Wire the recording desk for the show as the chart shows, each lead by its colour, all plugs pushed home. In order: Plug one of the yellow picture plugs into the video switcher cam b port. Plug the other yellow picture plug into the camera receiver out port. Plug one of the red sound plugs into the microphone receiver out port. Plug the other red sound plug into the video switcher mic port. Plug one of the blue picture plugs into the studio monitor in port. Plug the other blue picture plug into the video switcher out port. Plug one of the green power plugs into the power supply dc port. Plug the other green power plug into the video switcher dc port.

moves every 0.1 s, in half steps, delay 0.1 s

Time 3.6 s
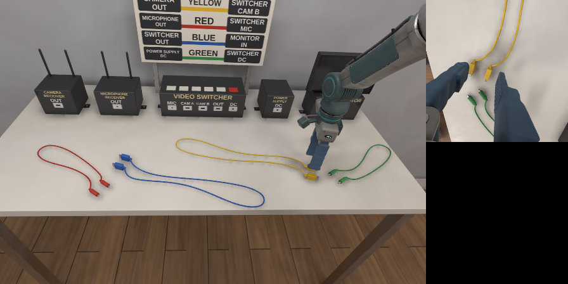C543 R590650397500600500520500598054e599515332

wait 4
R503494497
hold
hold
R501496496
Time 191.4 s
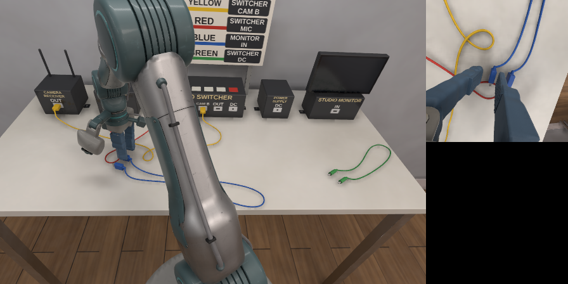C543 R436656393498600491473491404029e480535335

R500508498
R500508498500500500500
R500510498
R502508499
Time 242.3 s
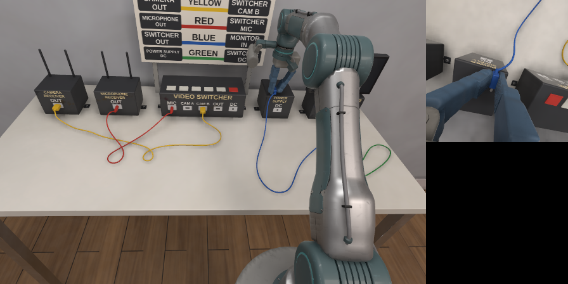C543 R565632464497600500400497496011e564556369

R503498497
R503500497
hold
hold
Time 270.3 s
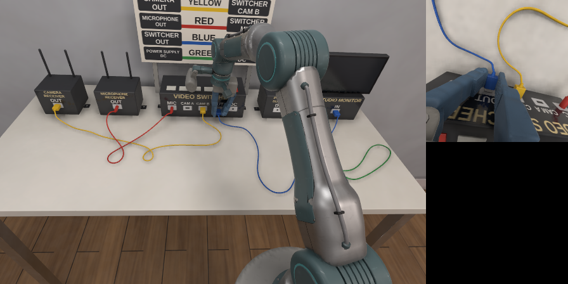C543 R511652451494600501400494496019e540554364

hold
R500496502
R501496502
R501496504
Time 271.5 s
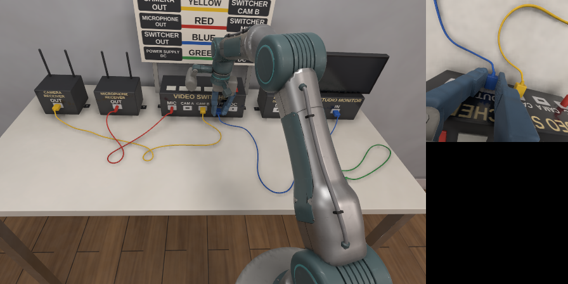C543 R511652452494600501400494497019e540556366

R501496494
hold
R501496494502500500500
hold
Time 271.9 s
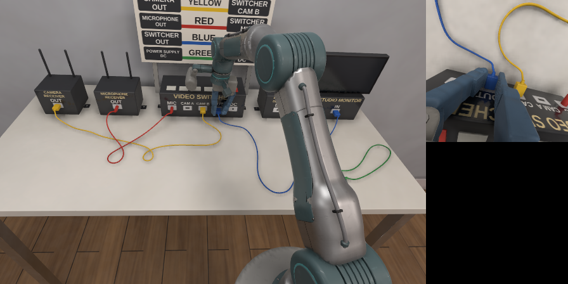C543 R511652452494600501400494497019e540555366

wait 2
R501494494
R501494496
R503494497
R502494499
hold
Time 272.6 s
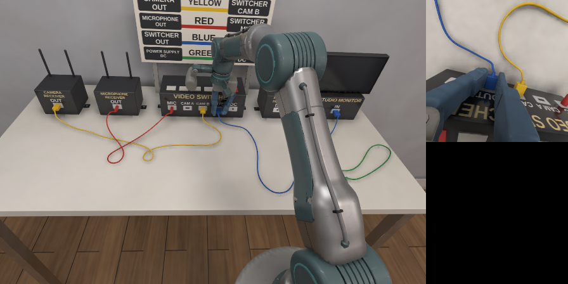C543 R511652452494600501400494496019e540555365

hold
R502496500
hold
R501496502502498500500
R501496504
R500496506
R502496509
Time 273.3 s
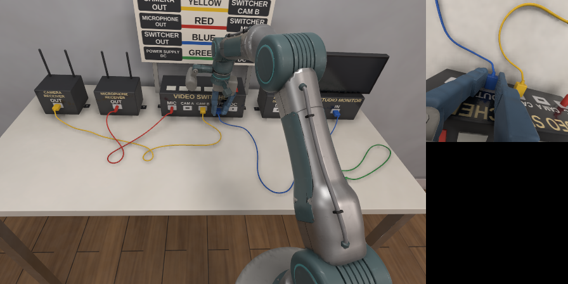C543 R511652452494600501400494496019e540556366

hold
R502496507502500500500
R502496509
hold
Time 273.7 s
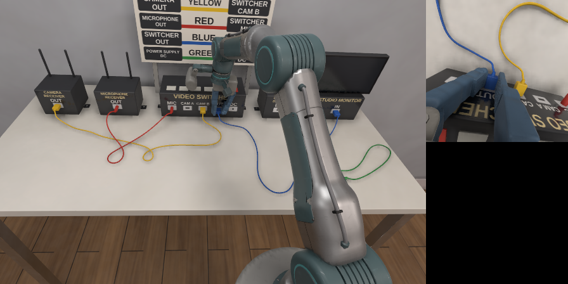C543 R511652453494600500400494496019e540556366

R501496511
R502496499502500500500
hold
hold
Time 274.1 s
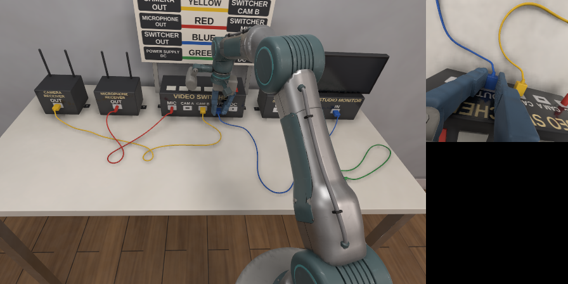C543 R511652453494600500400494496019e540557366

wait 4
R502494499
hold
R503496497
hold
hold
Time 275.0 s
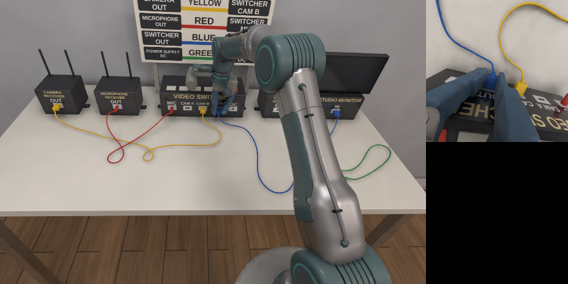C543 R511652453494600500400494496019e540556366

hold
hold
hold
hold
R503494495
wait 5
R501496494
R501496494502500499515
R501496494502500499510
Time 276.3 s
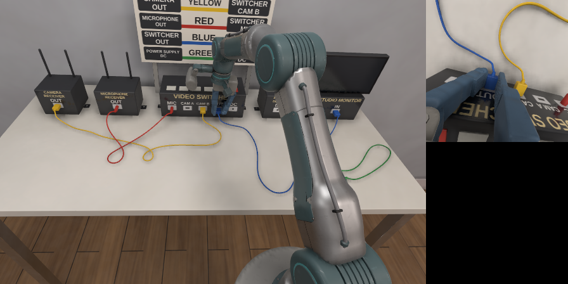C543 R511652453494600501400494496019e540555366

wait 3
R500498498
R499498498
R497496497
R499492496
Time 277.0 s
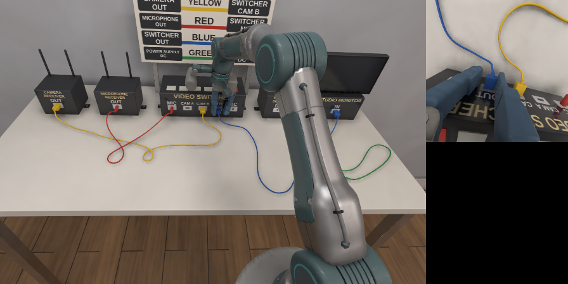C543 R510652452494600502400494496030e540555365

R501484494
R502476490
R501470486
R502468484
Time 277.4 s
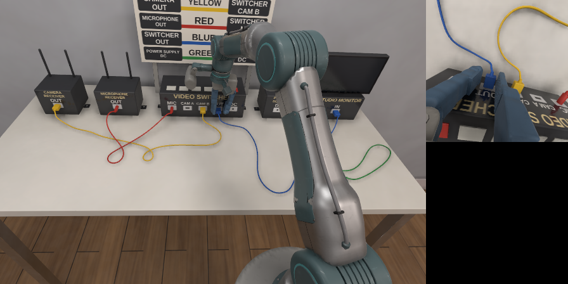C543 R510649451494600502400494496030e540554364

R501468480
R502474476
R500482482
hold
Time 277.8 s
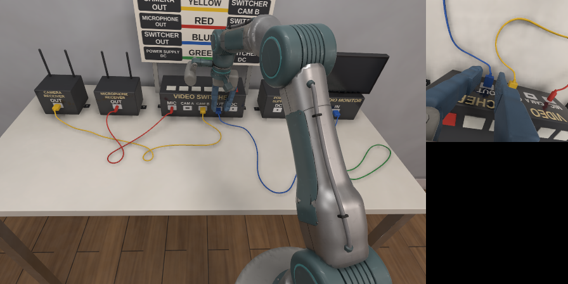C543 R510644448494600502400494496030e541549360

hold
hold
R507490487
R512482476
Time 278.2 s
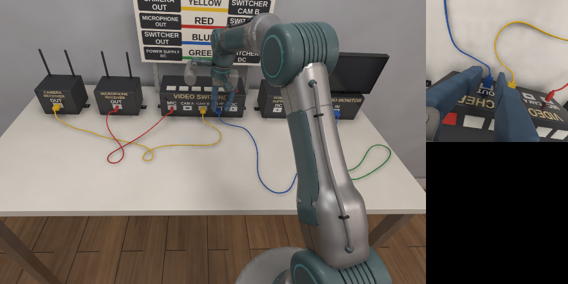C543 R510643447494600502400494496030e541549359

R519474466
R525472457
R540474448500496502500
R555478446498492501500
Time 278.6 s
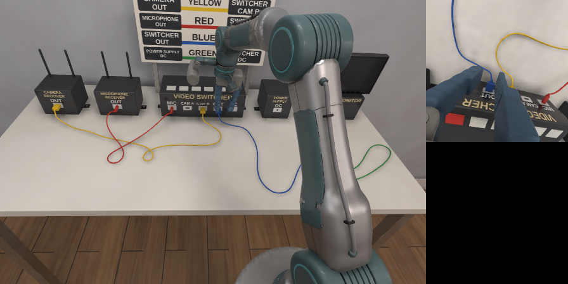C543 R514639441494600502400494496030e543543353

R564484450498482501500
R564490456500474502497
R562496460500470502500
R558500465498468501500
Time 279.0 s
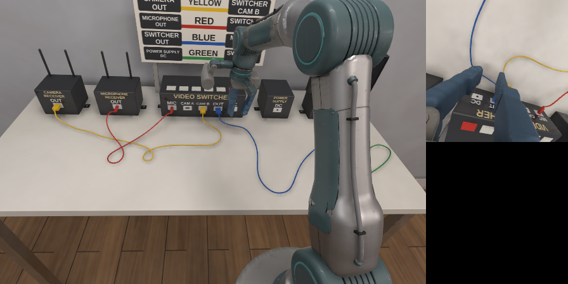C543 R524636432493600501401493486030e550535344

R553500470498468501500
R550500473498468501500
R550500473498468501500
R548500475498468501500
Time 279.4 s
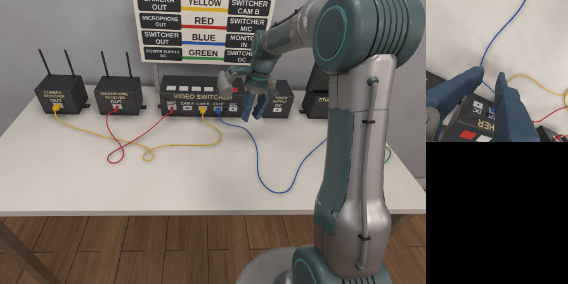C543 R537637424491600498408491461027e555532340

R546500474498470501500
R544500474498470501500
R541500475498470501500
R541500477498468501500
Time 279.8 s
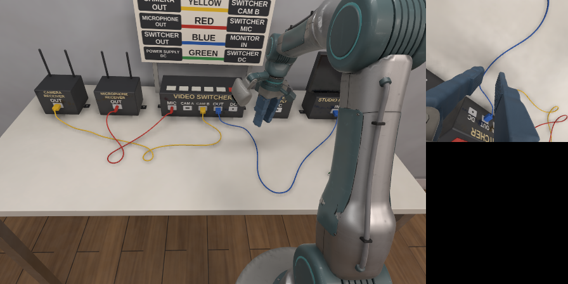C543 R547637419490599494420488441027e559531338

R541500477498468501500
R543500476498470501500
R543498478498470501500
R542498480498468501497
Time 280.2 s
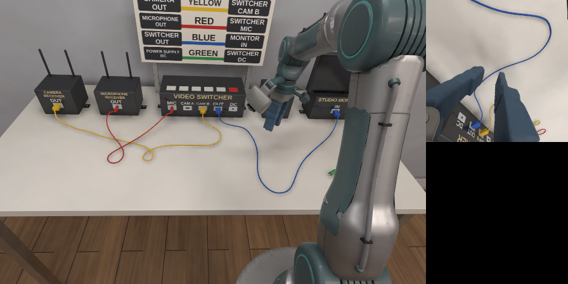C543 R554638415490599491434486426027e562530336

R541500477496468499500
R541500475496468499500
R539500477498468501500
R540502479498470501500
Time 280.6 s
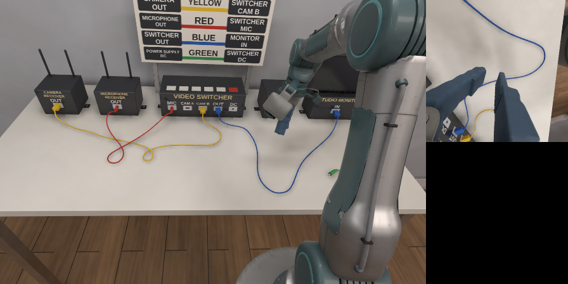C543 R564638410492599486456484412024e565529335

R540502479496470499500
R541502477496468499500
R541502475496468499500
R541500475498470500500
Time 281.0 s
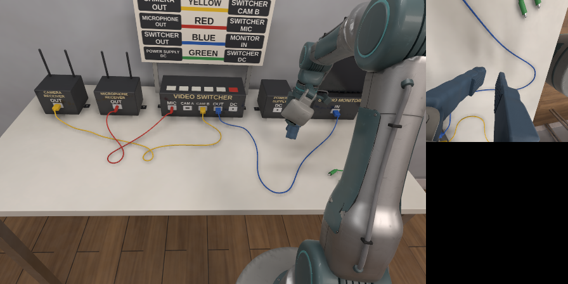C543 R573639406495598483478482404024e567529335

R541500477498470500500
R541498477496468499500
R543500478497468497500
R545502476497468497497
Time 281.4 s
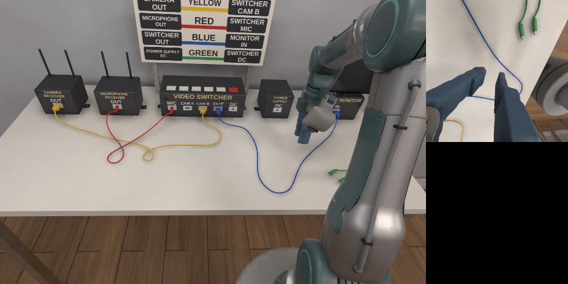C543 R580639402498598480497480402024e569528333

R545502476496470499500
R547500477498470500500
R550500473499468498500
R551502469497468497500
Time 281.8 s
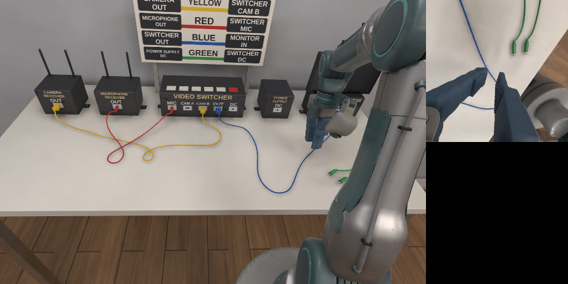C543 R591640397504598478523478405021e571528331

R553506470497468497500
R557512469497470497500
R555522468499472498500
R552532472499474498500
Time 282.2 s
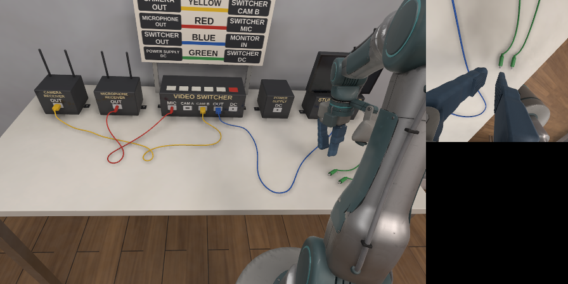C543 R602642390510597478544476414021e574527329

R538542479499484498500
R524548487
R510542494500498498500
R501530496
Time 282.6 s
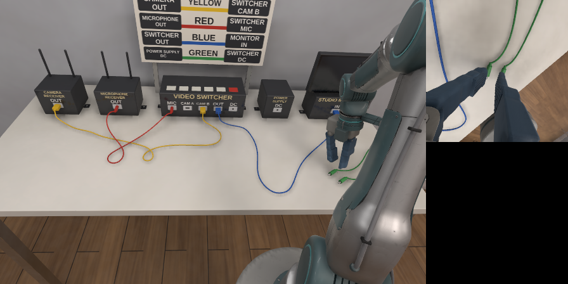C543 R611649386513597478554475420020e577528331

R497512497
hold
hold
hold
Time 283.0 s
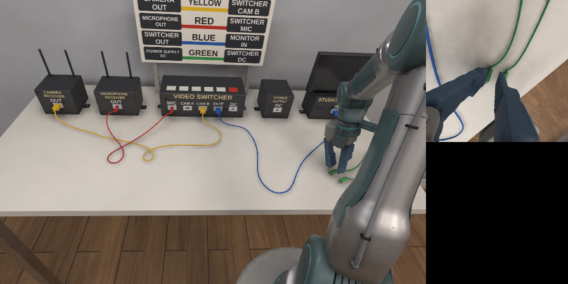C543 R611655386514597479555474420021e578529333

hold
hold
hold
R498500500
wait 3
R500498500
R500502502500500498500
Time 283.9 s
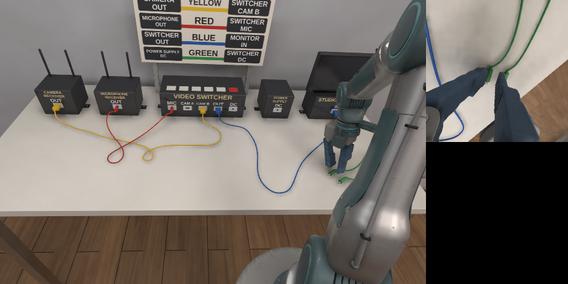C543 R611655386514597479555474420021e578529333

R499506504
R500508502
R500508500
R500510498
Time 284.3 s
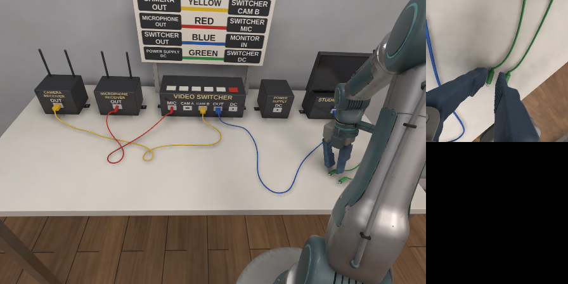C543 R611657387515597479554474420021e578530334

R500510498500500500495
R500508498
R500504500500500500493
hold
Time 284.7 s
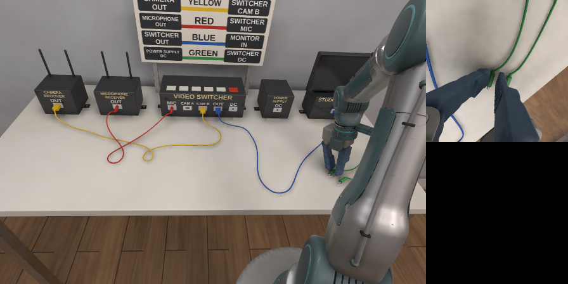C543 R611659387515597479554474420016e579531336

R498500501
R498500501
R498500501
hold
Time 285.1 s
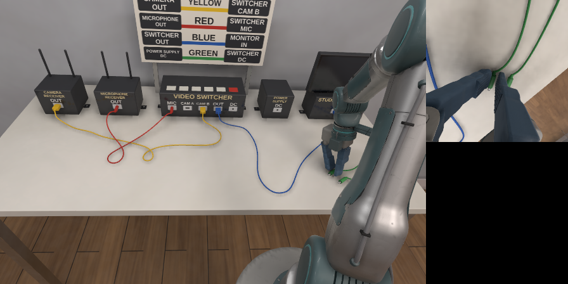C543 R611660387515596478554474420013e579531337

hold
R500500498
hold
hold
R498500500
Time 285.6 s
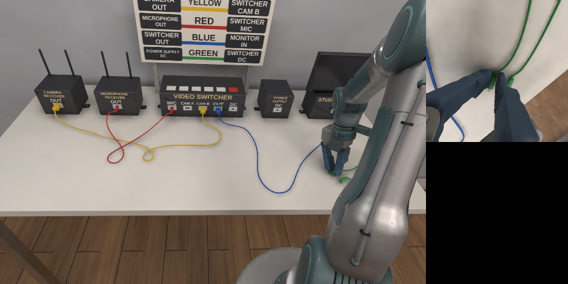C543 R611660387515597479554474420013e579532337

hold
R499500498
hold
R500500498
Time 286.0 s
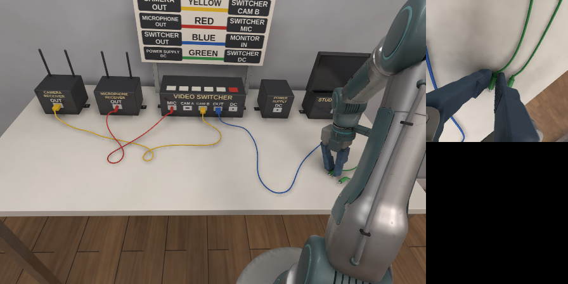C543 R611661388515597479554474420013e579532337

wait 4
R498500500
hold
R499498498
hold
hold
hold
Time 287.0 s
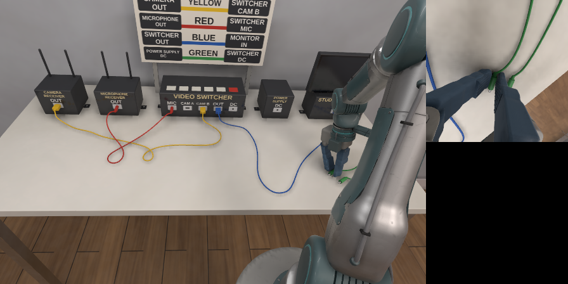C543 R611661387515597479554474420013e579532337

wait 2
R498498500497500497500
R498496500491500494497
R500496500487500493500
R500498498488500491500
R499498498488500491500
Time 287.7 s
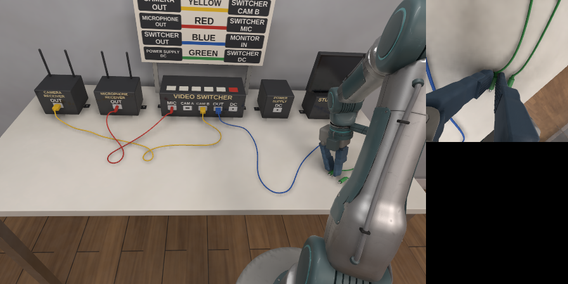C543 R611661388518595473553468422009e578533340

R499498498490500491500
R500498500489500493500
R500498500491500494500
R500498500491500494500
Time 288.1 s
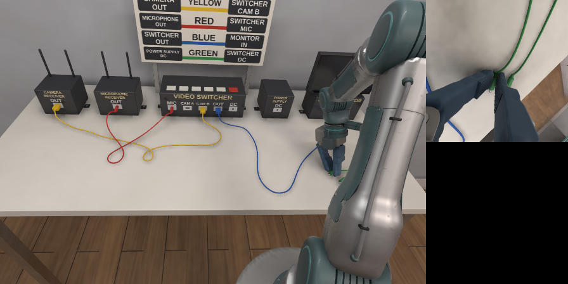C543 R611661388524591466551458425009e577535344

R499498498493500494500
R499500498495500497500
R499500498498500500500
hold
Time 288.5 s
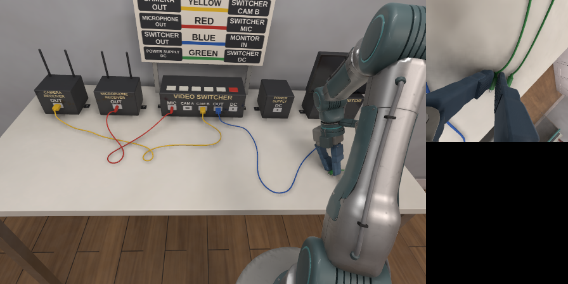C543 R611660388527588461549452427009e577537347

hold
R499500498500500500495
hold
hold
hold
